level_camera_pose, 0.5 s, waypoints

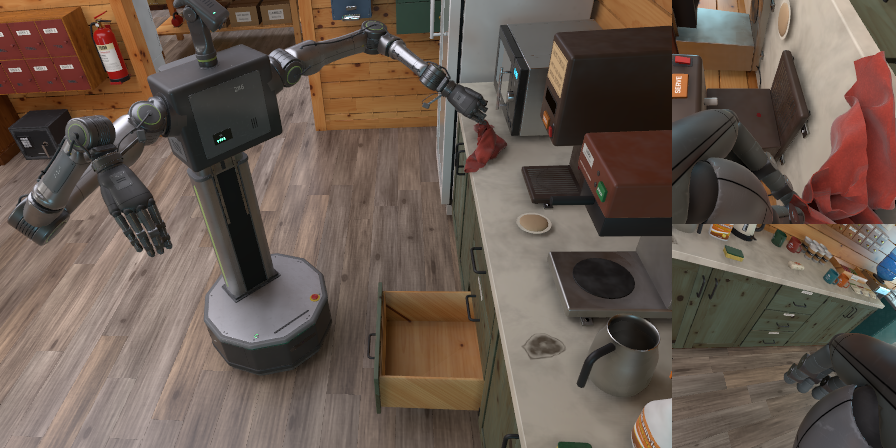R -489 686 874, 0 100 0, 63 0 -78, 114, tips 18 -13 147, 25 124 148, 5 125 149, -15 125 145, -33 123 122. L 459 916 1684, 70 67 24, -33 0 94, 0, tips 20 -47 149, 22 -64 150, 8 -53 74, -12 -51 67, -26 -50 61. Camera 1947, -6 63 78, 100 10 0
R378672469500600500563500422114t500500500i500500500m500500500r500500500l500500500 L615729671570567524467500594000t500500500i500500500m500500500r500500500l500500500

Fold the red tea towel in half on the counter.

L616724671570566527464500593000t500484494i501518493r501500500l501500500
